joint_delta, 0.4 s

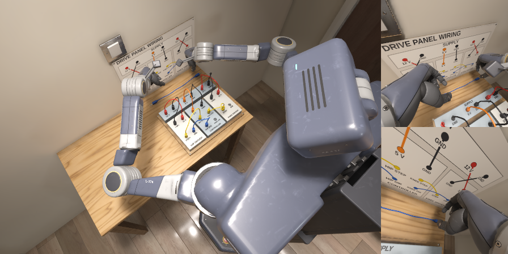R joints 27 78 -85 77 39 -77 67, 639 -145 124, 5 -5 -100, 97 -25 6, 10, tips 15 29 125, 15 64 126, 6 44 74, -10 40 66, -21 39 59. L joints 36 74 -70 82 74 -59 45, 603 52 208, -9 -56 -82, -99 12 2, 10, tips 15 -29 124, 15 -65 126, 6 -44 74, -10 -40 66, -21 -39 59. Torso joints 552. Base. Camera 32 314 957, 37 -26 -89, -63 -78 -3

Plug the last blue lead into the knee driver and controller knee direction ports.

R429506420404476484428500t500500500i500500500m500500500r500500500l501500500 L500500500500500500500501t500500500i500500500m500500500r500500500l500500500 B500500500
